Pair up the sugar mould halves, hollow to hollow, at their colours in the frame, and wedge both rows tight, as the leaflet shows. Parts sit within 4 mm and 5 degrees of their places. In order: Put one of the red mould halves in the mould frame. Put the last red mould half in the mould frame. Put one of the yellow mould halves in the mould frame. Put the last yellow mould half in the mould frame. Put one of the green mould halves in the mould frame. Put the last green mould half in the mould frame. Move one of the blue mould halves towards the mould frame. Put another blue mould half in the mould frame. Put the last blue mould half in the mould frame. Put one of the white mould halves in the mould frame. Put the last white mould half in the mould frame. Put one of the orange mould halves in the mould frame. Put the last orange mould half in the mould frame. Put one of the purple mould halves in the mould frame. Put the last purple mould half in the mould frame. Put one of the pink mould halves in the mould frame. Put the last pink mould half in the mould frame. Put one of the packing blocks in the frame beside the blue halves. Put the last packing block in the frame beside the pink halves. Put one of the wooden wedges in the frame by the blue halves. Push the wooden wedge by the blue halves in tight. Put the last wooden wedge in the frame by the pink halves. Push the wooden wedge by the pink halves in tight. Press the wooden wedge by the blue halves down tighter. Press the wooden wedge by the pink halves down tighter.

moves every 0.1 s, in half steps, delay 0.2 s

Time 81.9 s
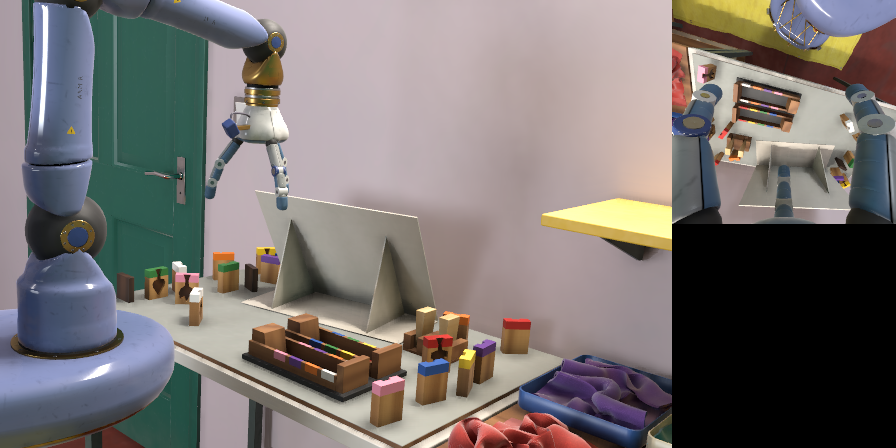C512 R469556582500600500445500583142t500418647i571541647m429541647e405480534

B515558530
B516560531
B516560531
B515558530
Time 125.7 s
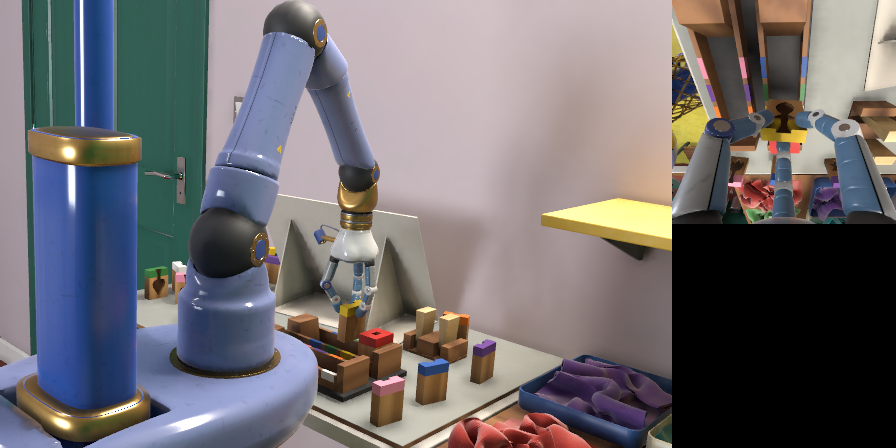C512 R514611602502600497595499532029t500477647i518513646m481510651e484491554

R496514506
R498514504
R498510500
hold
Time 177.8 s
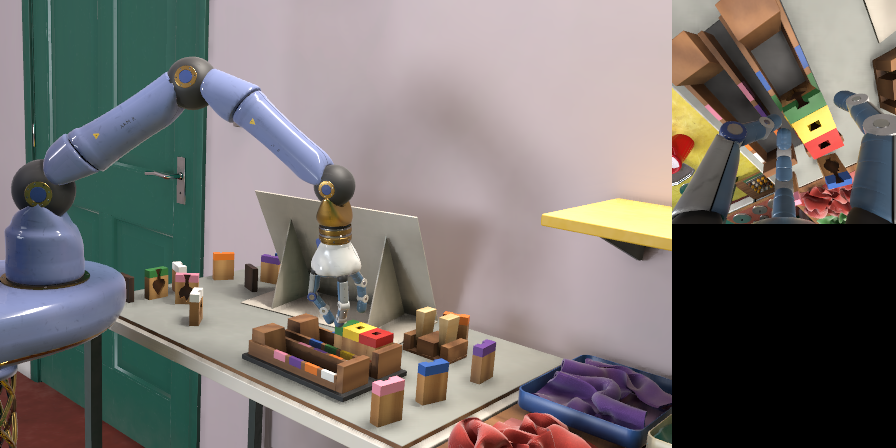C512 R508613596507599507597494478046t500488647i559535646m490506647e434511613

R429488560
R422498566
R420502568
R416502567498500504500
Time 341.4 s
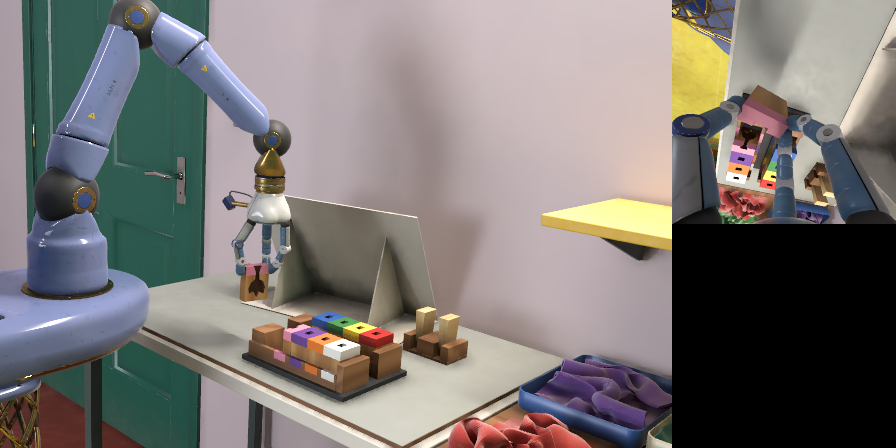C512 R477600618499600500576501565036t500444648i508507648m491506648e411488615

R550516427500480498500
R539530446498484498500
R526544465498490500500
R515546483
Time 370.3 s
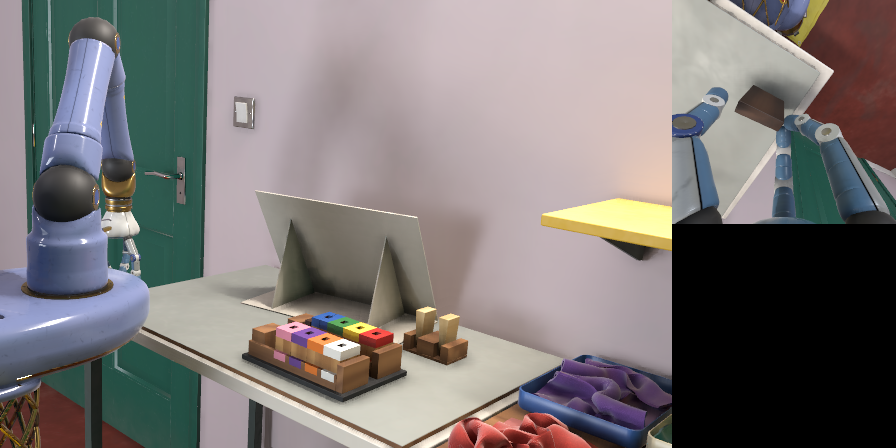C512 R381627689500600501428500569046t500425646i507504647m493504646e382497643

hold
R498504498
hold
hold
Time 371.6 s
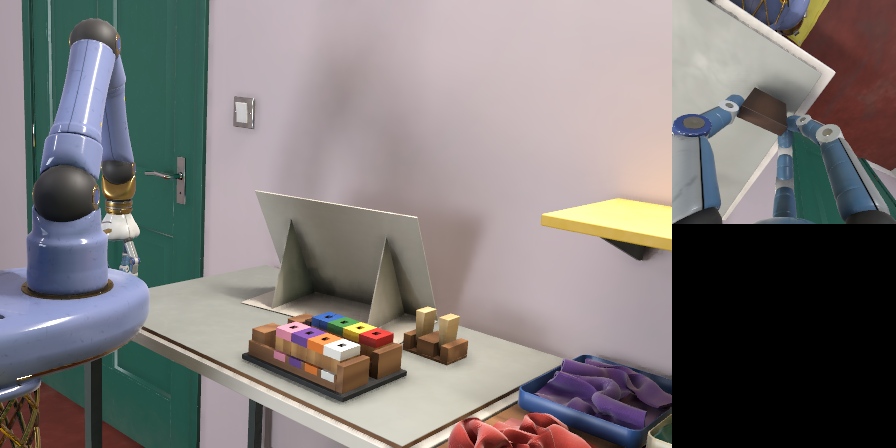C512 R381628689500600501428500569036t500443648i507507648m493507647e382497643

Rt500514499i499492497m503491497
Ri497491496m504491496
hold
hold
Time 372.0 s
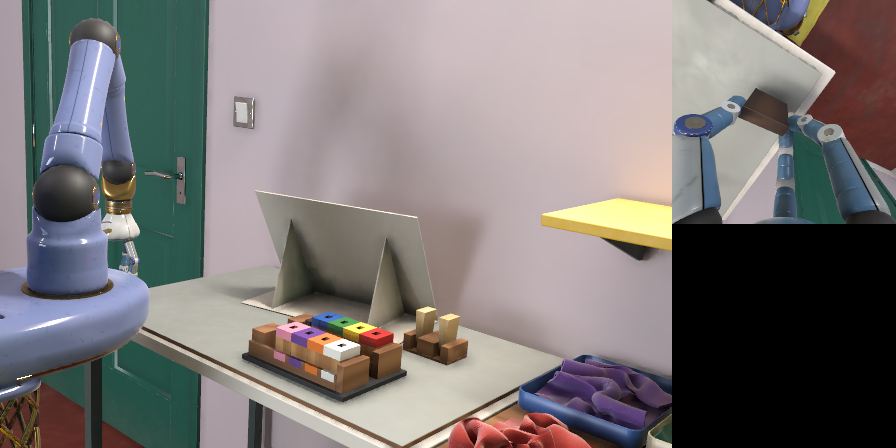C512 R380628689500600501428500569035t500444648i508507647m493507647e382497643

R500494498
R498482498
R500472498
R504466496
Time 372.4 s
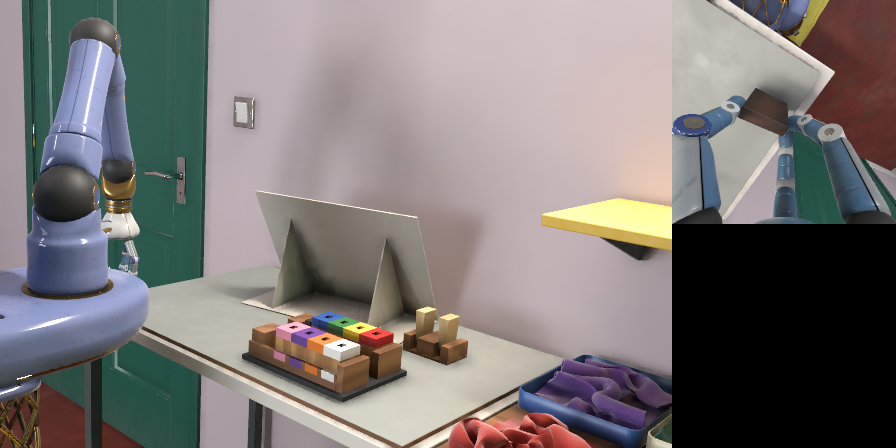C512 R380625689500600501428499569035t500444648i508507647m493507647e382496642

R513458491500504500500
R523454481500510500500
R542460466498518500500
R561468453498524500500
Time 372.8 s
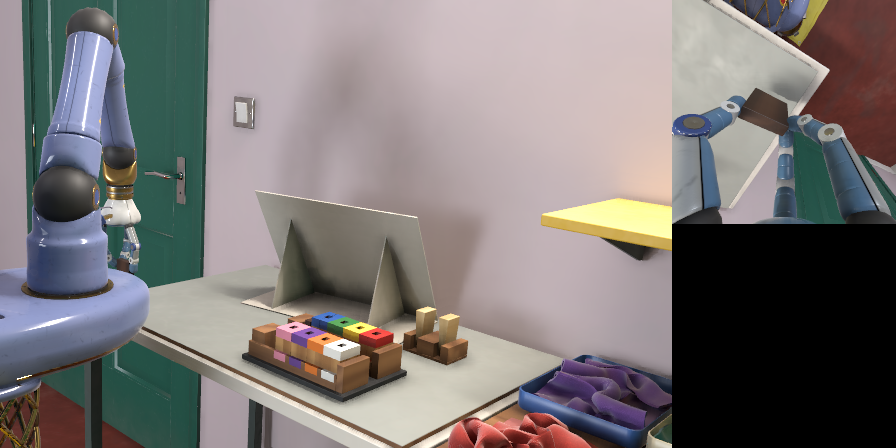C512 R383616687500600501430499572035t500444648i508507647m493507647e383491634

R573472446498528500500
R577476440498528500500
R579482440500530500500
R581488440500532500500
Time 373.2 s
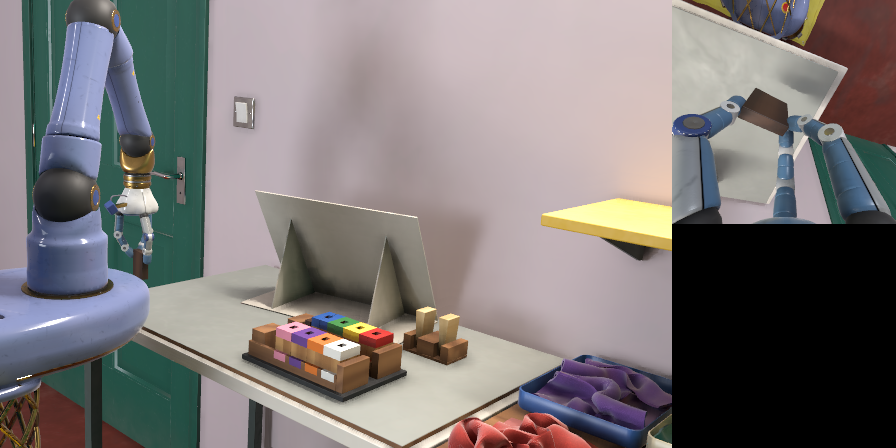C512 R398609676500600501445499584035t500444648i508507647m494507647e387486622

R582494434498532498500
R580500430498534498500
R578500430498534498500
R580500434498534498500
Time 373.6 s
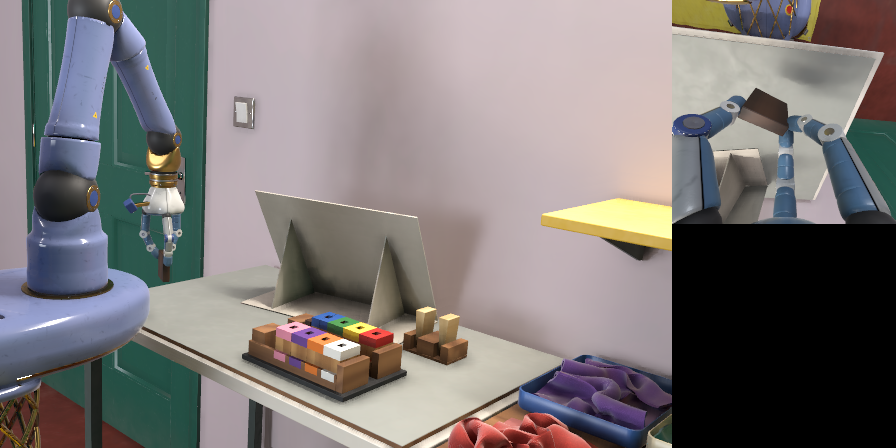C512 R415607662500600501467499594035t500444648i508507647m494507647e391483613

R578500436498536500500
R576498438498536498500
R578498438498534498500
R580498436498534498500
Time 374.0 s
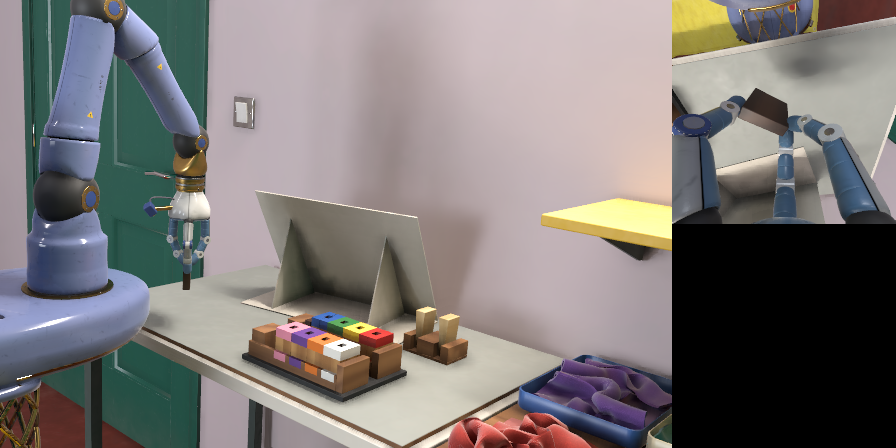C512 R432606648500600501493499600035t500444648i508507647m494507647e394482609

R582498434498536498500
R580500434498536498500
R582502434500534498500e527508514
R584502435500534498500
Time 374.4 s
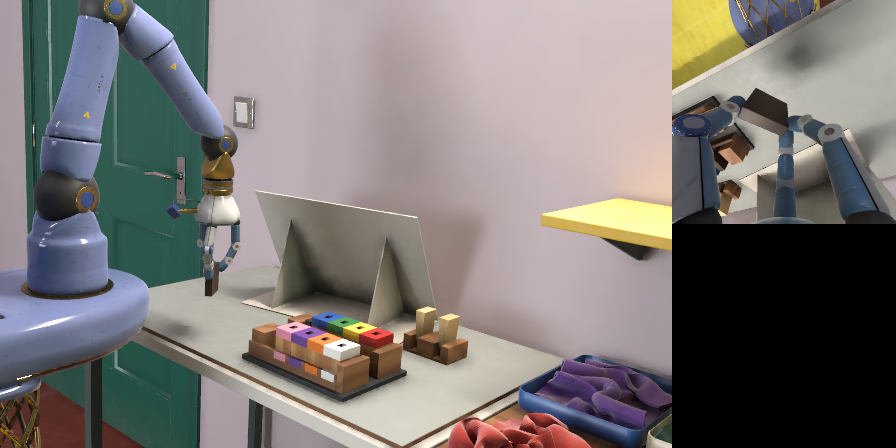C512 R449604634500600500519499598035t500444648i508507647m494507647e399483608

R582502436498536498500
R580502436498536498500
R578500436498534498500
R578498436500534498500
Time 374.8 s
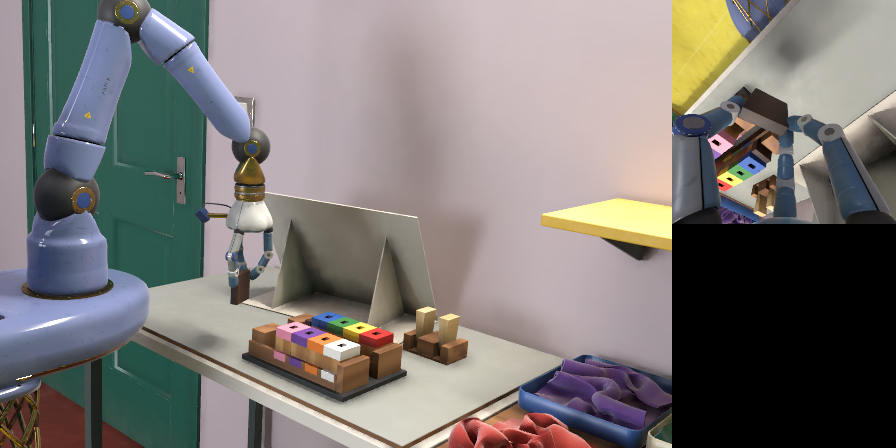C512 R469604619501600500546499589035t500444648i508507647m494507647e407486611

R574502438500534498500
R565512442498530498500
R546530459498522498500
R523546479500512498500
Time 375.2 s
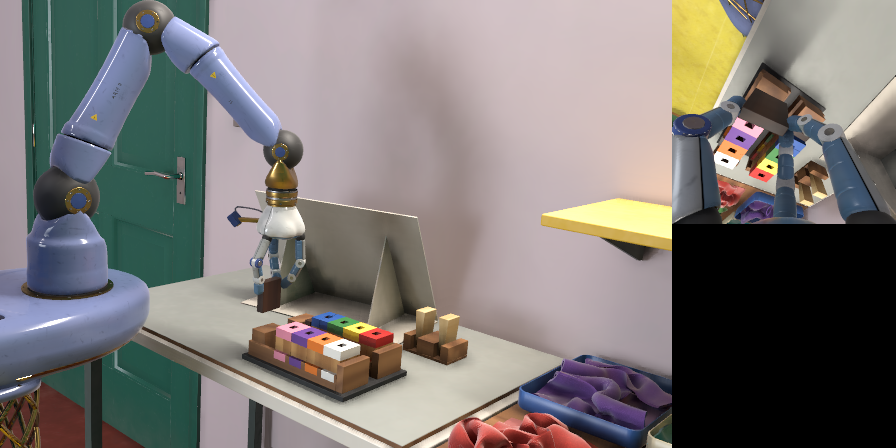C512 R483604607501600500564499577035t500444648i508507647m494507647e419491613

R506548492
R498542496
R498526498
hold
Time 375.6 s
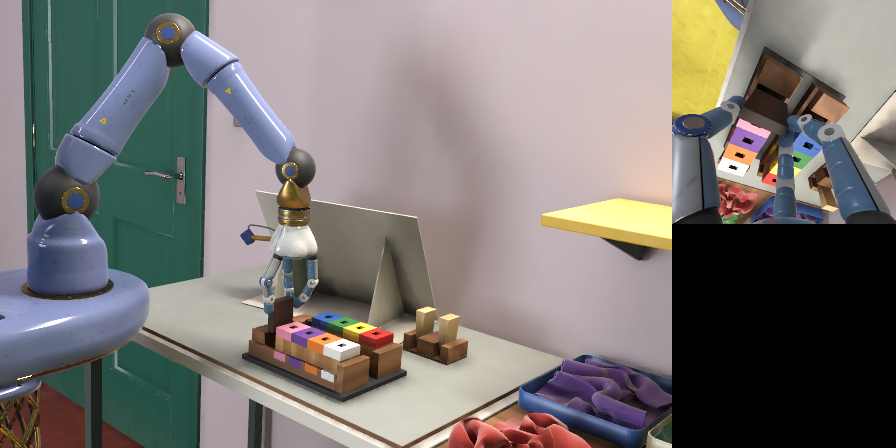C512 R486614604502600500568499573035t500444648i508507647m494507647e426495615

hold
hold
R500510500
R500516500500498498500
R502516498
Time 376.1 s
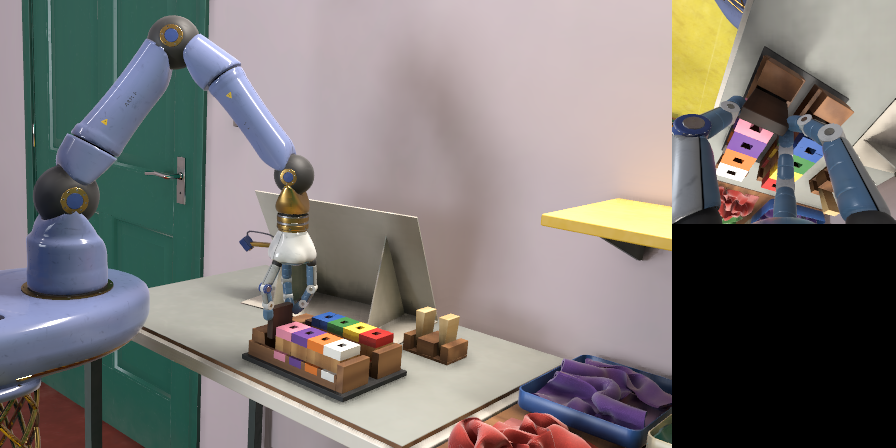C512 R486614604502600500568498573035t500444648i508507647m494507647e427495615

R502514498
R500510498
hold
hold
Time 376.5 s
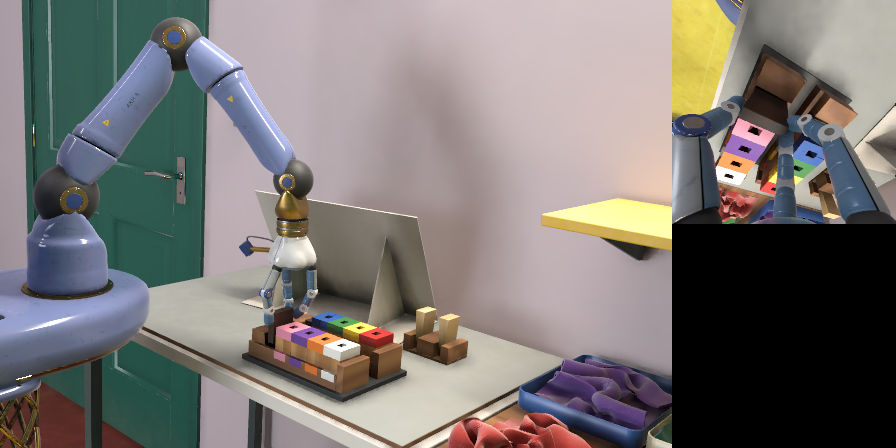C512 R486617604503600500567498574035t500444648i508507647m494507647e428496614

hold
R500504502
R500506502500502500500
hold
R500508500
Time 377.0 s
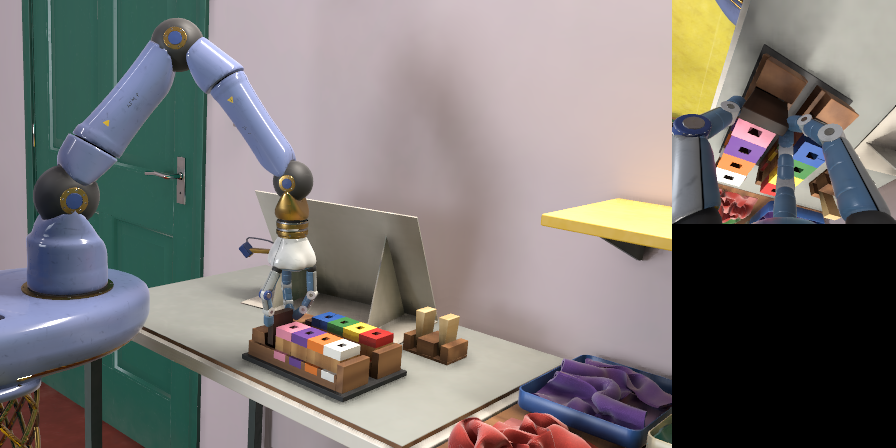C512 R486617604503600500568498574035t500444648i508507647m494507647e428496615

R500512500
R500514500
hold
hold
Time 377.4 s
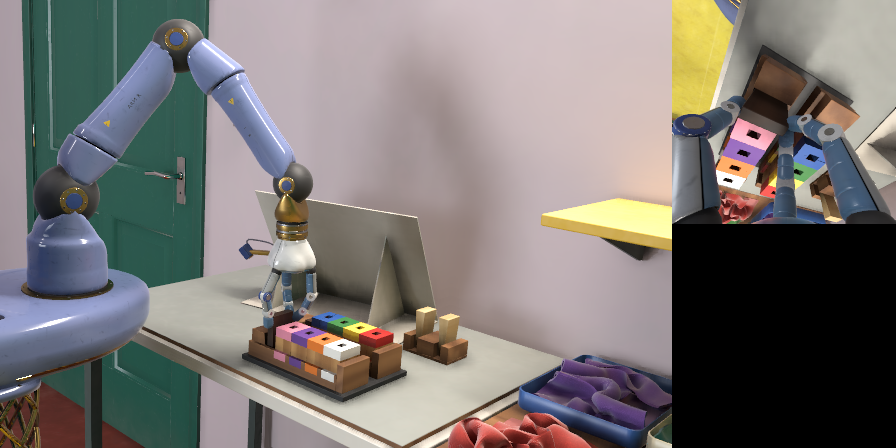C512 R486618604503600500568498573035t500444648i508507647m494507647e429497615

hold
R502512500
R502518498500498502500
R502520498e512512509
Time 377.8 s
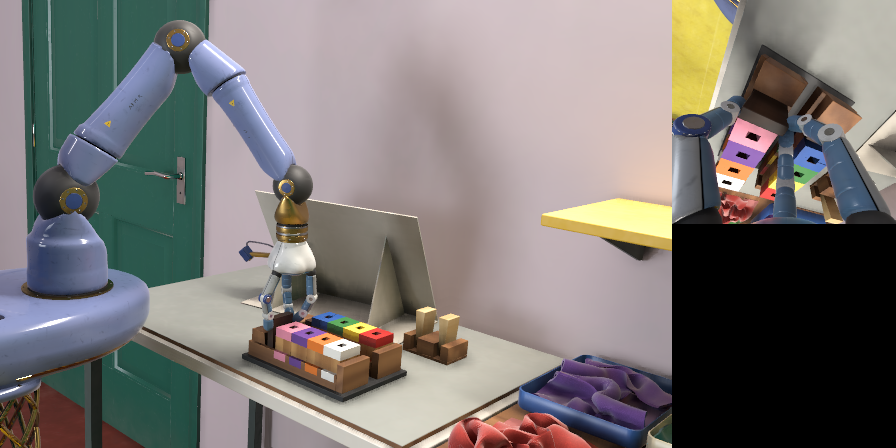C512 R486619604503600500568498573035t500444648i508507647m494507647e430497615

R502518498
R502516498
R502514496
R504510498
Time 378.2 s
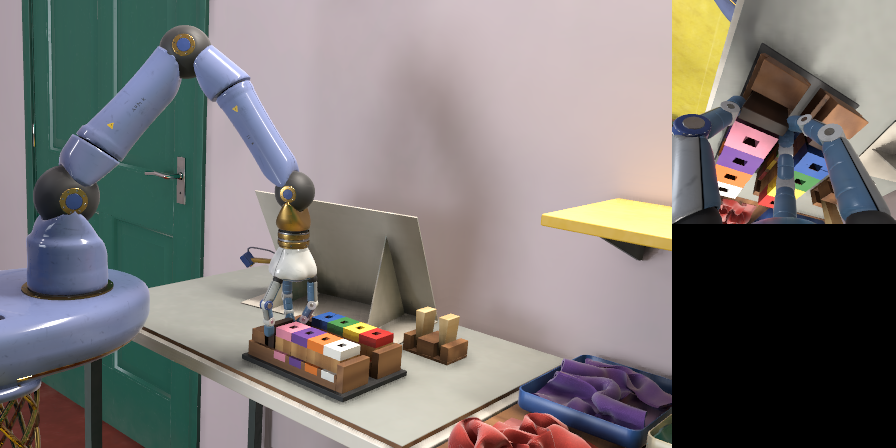C512 R487622604502600500567499574035t500444648i508507647m494507647e432500616

R504508498
R504508498
R502508498
hold
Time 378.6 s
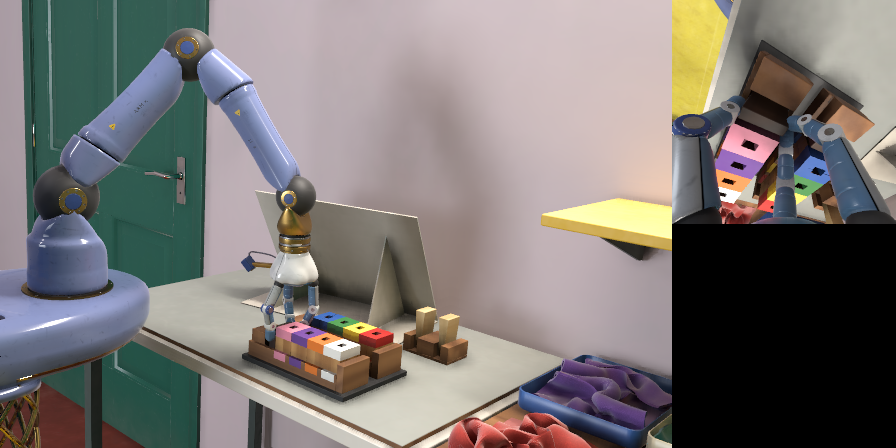C512 R487624603502600500567499574035t500444648i508507647m494507647e433501616

hold
hold
Rt500489499i503502500m497502500
hold
Rt500489498i503502500m497502500
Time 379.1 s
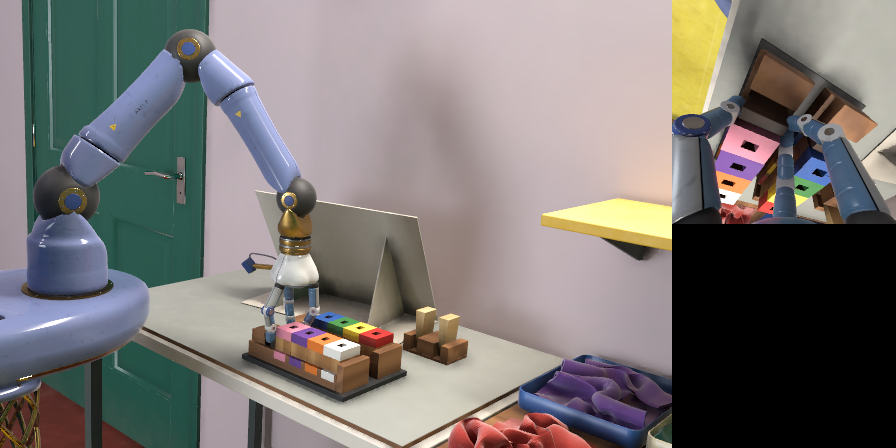C512 R487624603502600500567499574035t500444648i508507647m494507647e434501616

R500504500t500490498m497502500
Rt500494499i501499500m498500500
Rt500497500m498499500
Rt500499501
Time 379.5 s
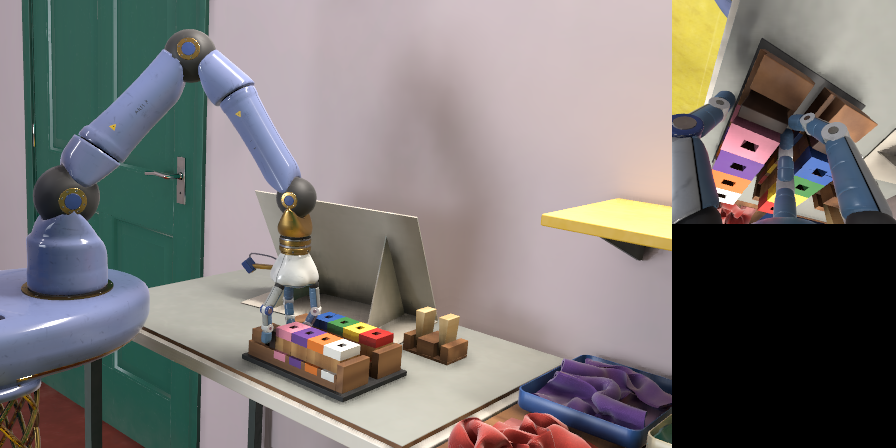C512 R487624603502600500567498574050t500429646i511508647m490509647e434501616

Rt500498501m499499500
Rt500497500
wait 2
R502500502
R504498502
R502492502
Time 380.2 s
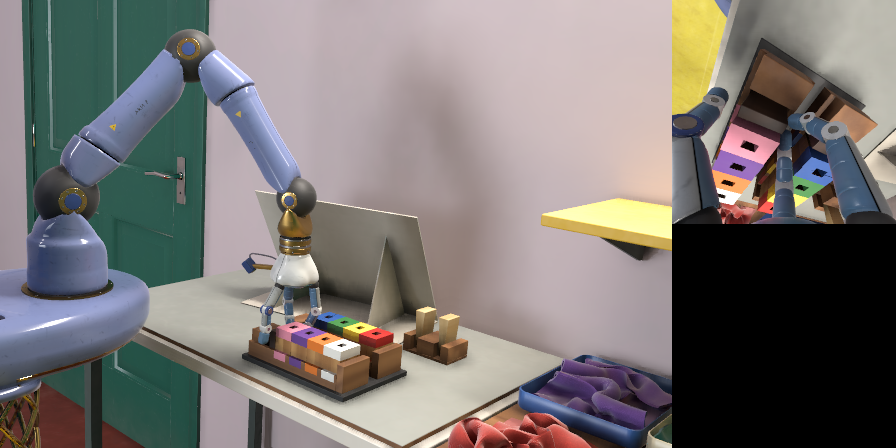C512 R488624603502600500567499574053t500425647i512507647m488507647e434501616

R500484502
R498476502
R500470502
R502462502
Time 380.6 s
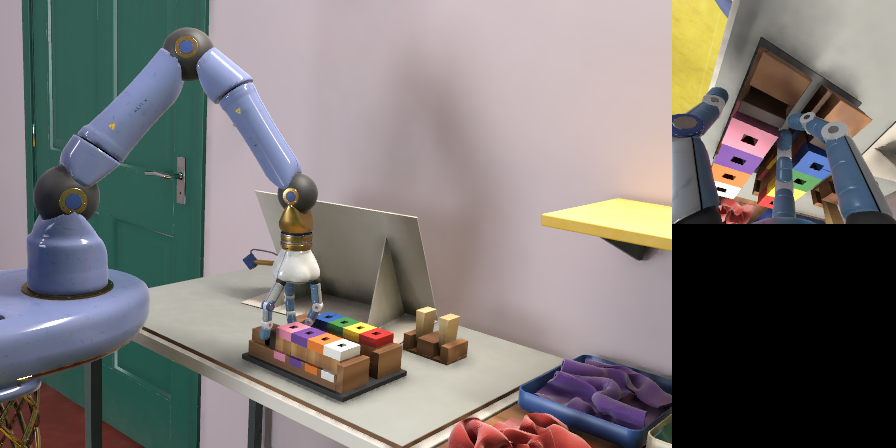C512 R488620604502600500567498574053t500425647i512507647m488507647e431499616

R506452508
R513450527502500502500
R524456545
R527470552504500504500
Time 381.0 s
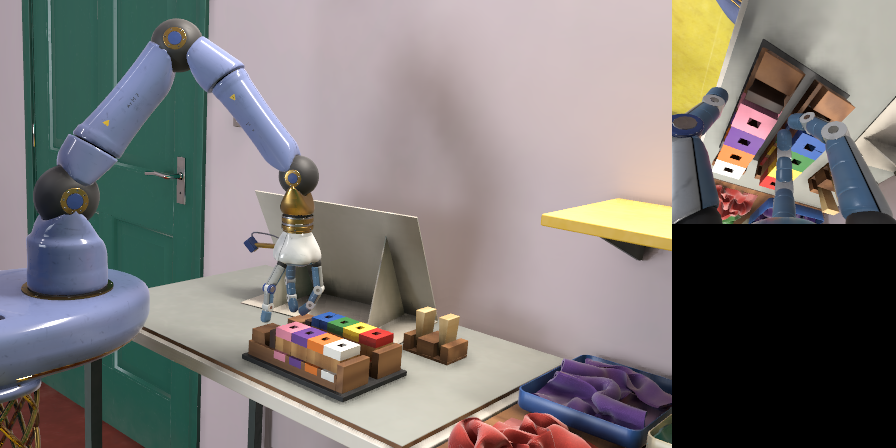C512 R489611605502600500567498574053t500425647i512507647m488507647e426495615

R524482545
R515492527
hold
hold
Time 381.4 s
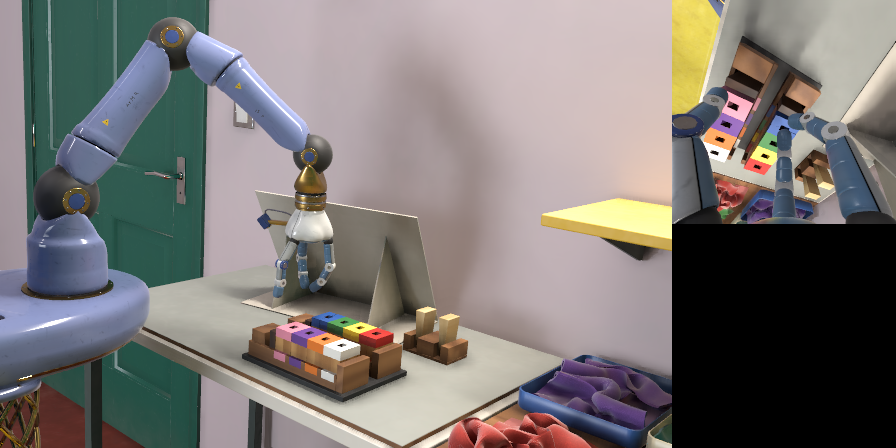C512 R494604615500600502568498574053t500425647i512507647m488507647e426496618

hold
hold
hold
B500495500
B500486500
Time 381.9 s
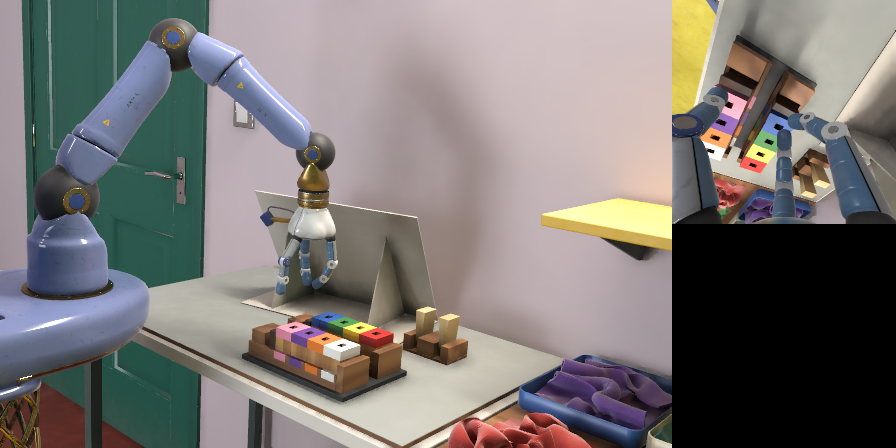C512 R494604615500600502568498574053t500425647i512507647m488507647e426496618

B500476500
B500468501
B500460501
B500454501
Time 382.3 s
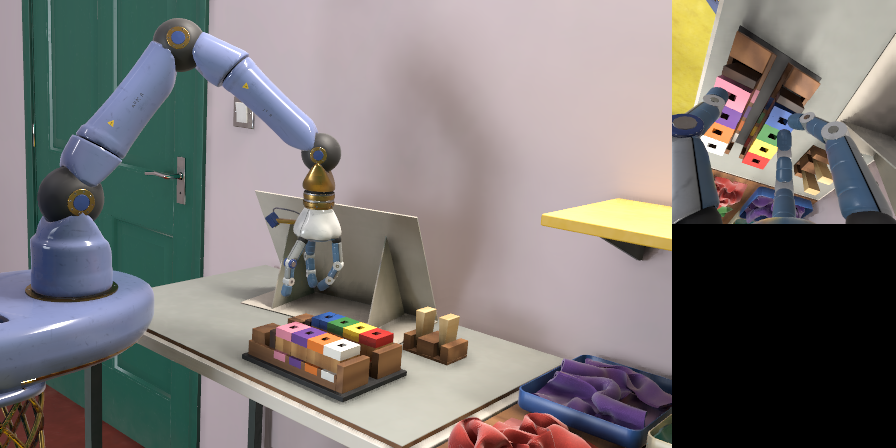C512 R499604610500600502568498574053t500425647i512507647m488507647e433496612

B500450500
B501448500
R500504500 B501448501
B500449501
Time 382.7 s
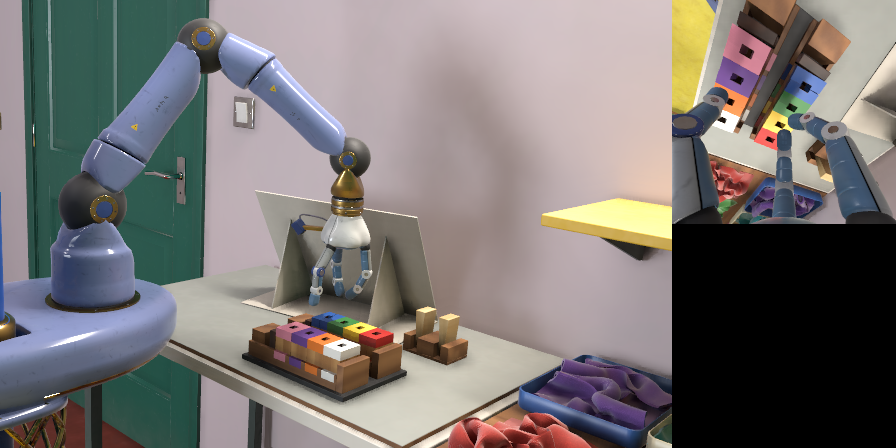C512 R514604597500600502567498574053t500425647i512507647m488507647e448496598

B500453501
B500460501
B500468500
B500477500
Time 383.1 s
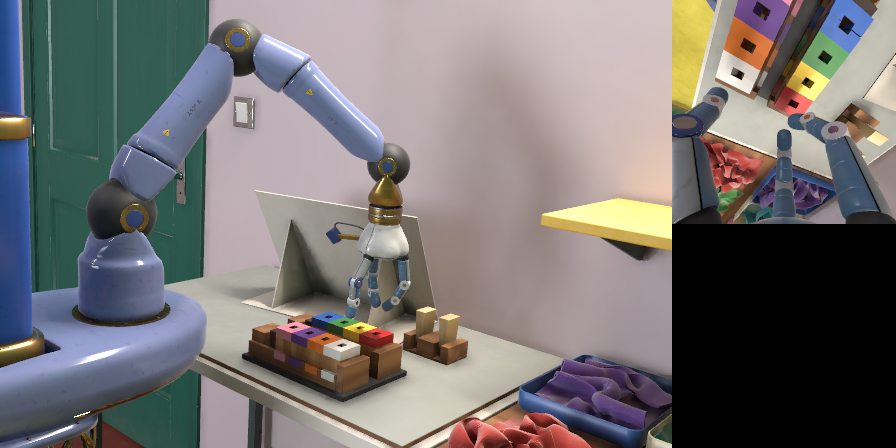C512 R529604583500600503567498574053t500425647i512507647m488507647e463496585

B500487500
hold
hold
hold
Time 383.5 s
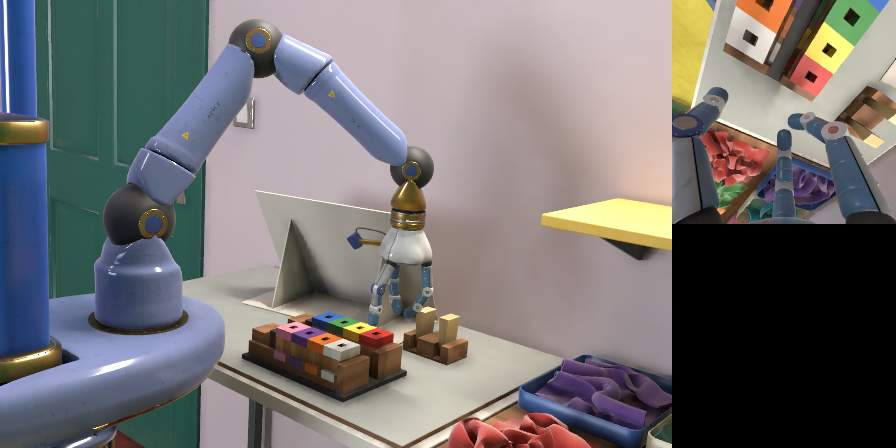C512 R536604578500600502567498574053t500425647i512507647m488507647e468496580

hold
hold
hold
R513504517
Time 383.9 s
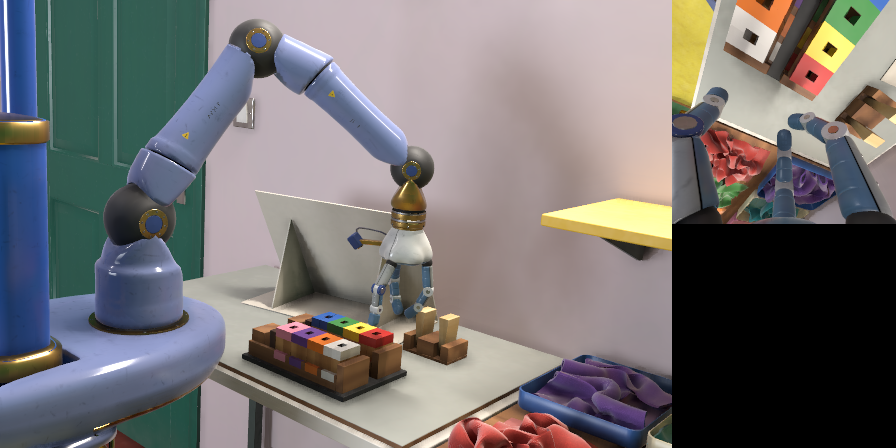C512 R536604578500600502567498574053t500425647i512507647m488507647e468496580

R528504534
R539506550
R545508561502500502500
R550510571
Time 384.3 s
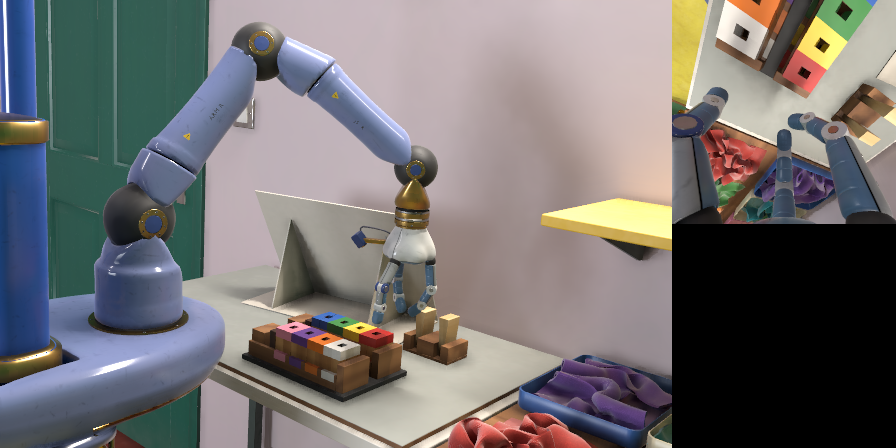C512 R540604584500600502567498574053t500425647i512507647m488507647e471499583

R556510577502502500500
R557510583502502500500
R559512585
R561514584504500500500
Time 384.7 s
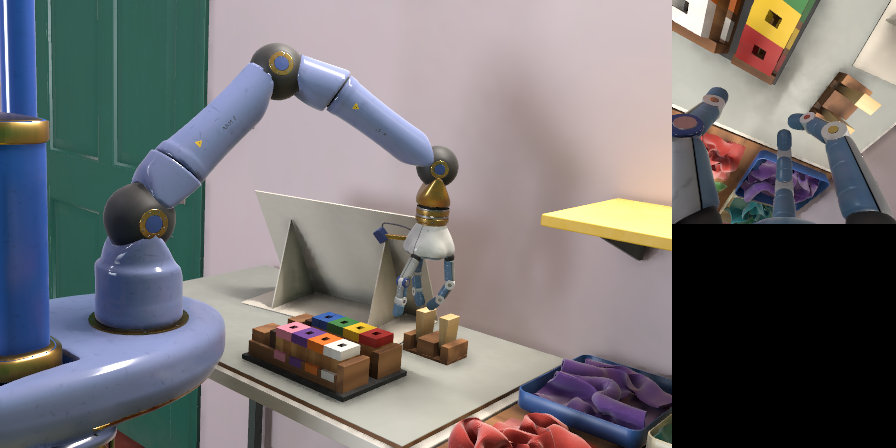C512 R550605599498600503568499574053t500425647i512507647m488507647e479510590

R560516579
R550522565
R539530548502502498500
R528532532
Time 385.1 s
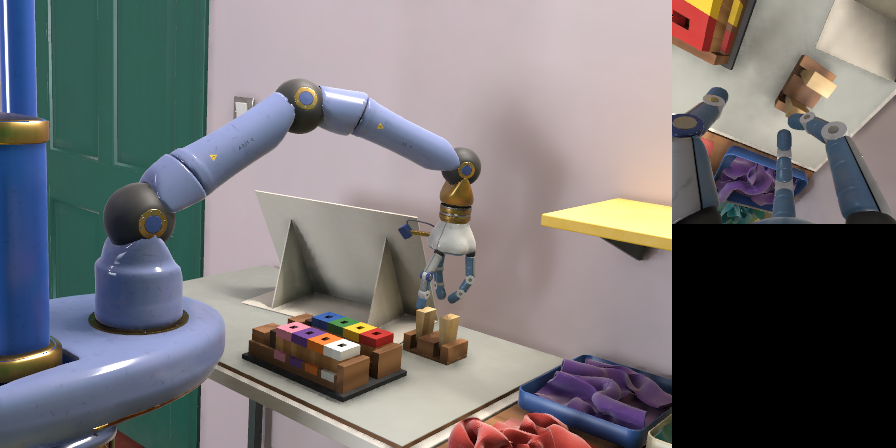C512 R563607616497600504568499573053t500425647i512507647m488507647e489526595

R519530523
R509518513
hold
hold
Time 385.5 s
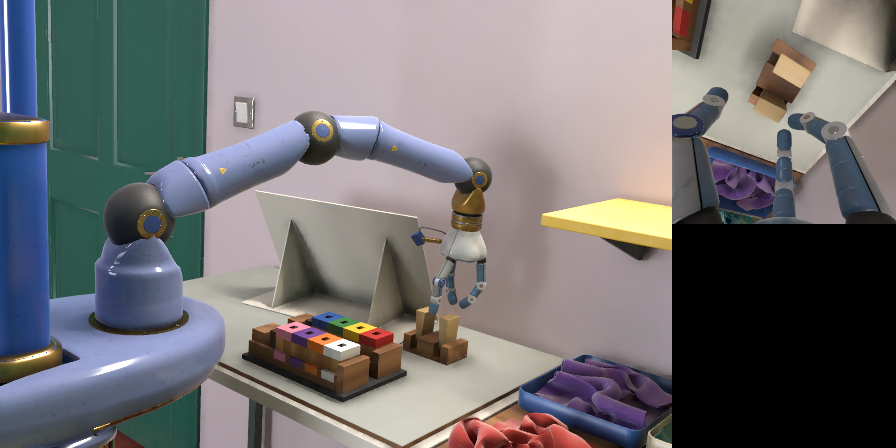C512 R568613623497600504568499573053t500425647i512507647m488507647e493535596

R500504500
hold
hold
R502512496
